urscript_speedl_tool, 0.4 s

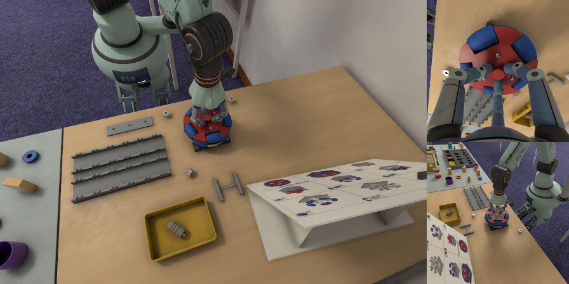R -5 487 371, 0 100 2, 31 2 -95, 25, tips 0 -20 146, 18 10 146, -17 10 146. Base. Camera 572, 2 86 50, 100 -3 0

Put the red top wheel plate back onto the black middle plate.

speedl(in_tool([0.000, -0.001, -0.027, 0.00, 0.00, 0.00]), a=5)
rq_move(205)
set_thumb([0.000, 0.000, 0.000])
set_index([0.000, 0.000, 0.000])
set_middle([0.000, 0.000, 0.000])
set_base([0.000, 0.000, 0.000])
